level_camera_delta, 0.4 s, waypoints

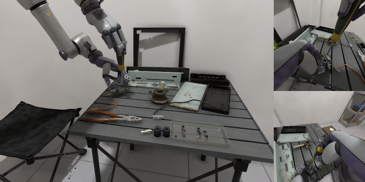R -63 135 664, 27 93 25, 52 8 -85, 18, tips 13 34 136, 24 69 138, 5 68 137, -11 28 71. L -82 297 710, 19 78 -60, -95 -1 -31, 30, tips 17 -29 136, 24 -73 137, 6 -79 137, -11 -28 70. Camera 320, 0 40 91, 100 1 0

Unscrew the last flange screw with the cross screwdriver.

R502502500499437493485t502524492i500487496m500487494r500500500 L499505498500500500485t496480494i501505499m499517494r500500500
